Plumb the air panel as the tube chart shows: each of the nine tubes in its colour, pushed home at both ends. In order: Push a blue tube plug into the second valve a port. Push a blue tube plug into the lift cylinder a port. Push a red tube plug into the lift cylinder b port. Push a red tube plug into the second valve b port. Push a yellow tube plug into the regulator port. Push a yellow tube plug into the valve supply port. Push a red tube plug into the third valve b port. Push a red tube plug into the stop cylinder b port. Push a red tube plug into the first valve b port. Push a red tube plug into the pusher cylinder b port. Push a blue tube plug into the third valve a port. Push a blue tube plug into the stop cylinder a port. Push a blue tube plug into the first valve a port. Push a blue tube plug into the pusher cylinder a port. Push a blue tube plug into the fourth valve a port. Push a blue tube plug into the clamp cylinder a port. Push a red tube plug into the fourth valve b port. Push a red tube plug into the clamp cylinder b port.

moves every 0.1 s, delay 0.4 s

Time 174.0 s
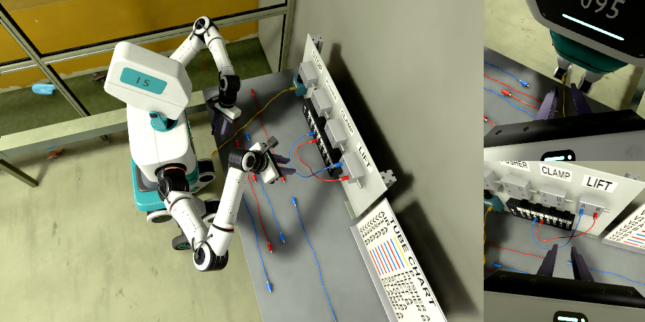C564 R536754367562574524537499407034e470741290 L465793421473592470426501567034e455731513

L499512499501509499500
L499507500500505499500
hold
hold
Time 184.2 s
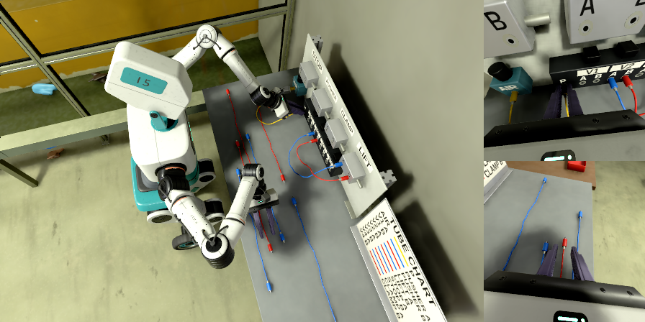C564 R513802318518574435404500473034e475740293 L558797457571567521527501404013e461722492

R504516485500501500500 L497499499
R502513489
R501509493
R501505495
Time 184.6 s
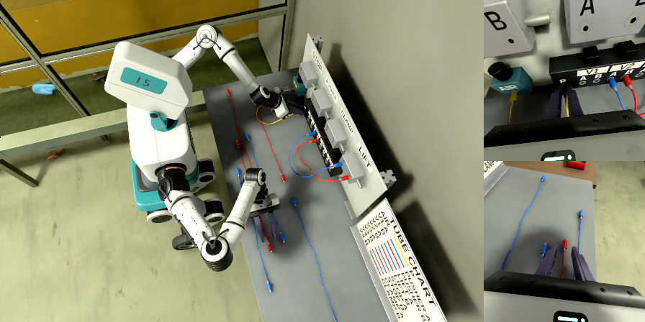C564 R515808313516574435403499475037e473745290 L558797457571567521527501404013e461722492

R500502498
R500502498500500500472 L497499499500500500515
L497499499500499500511
hold
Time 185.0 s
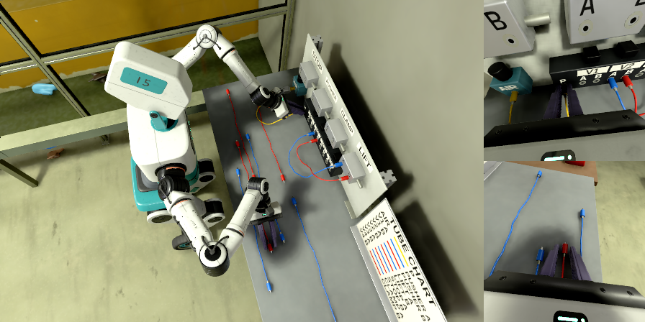C564 R516813309516574434403499476028e471748288 L558797457572567521527501404013e461722492

hold
hold
hold
hold
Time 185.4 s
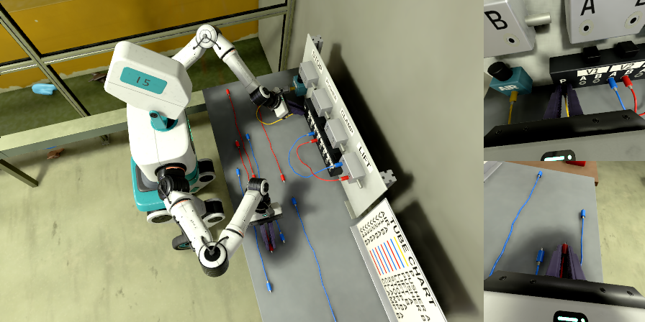C564 R516813309516574434403499475014e471748288 L557797457572567521528501404027e461721492

hold
R499493499500497500500 L494494498500501501500
R500482500500494500500 L486487496
R502466504500489500500e488495495 L475477496500502501500
R505457508500486500500e488492496 L468471497500502501504
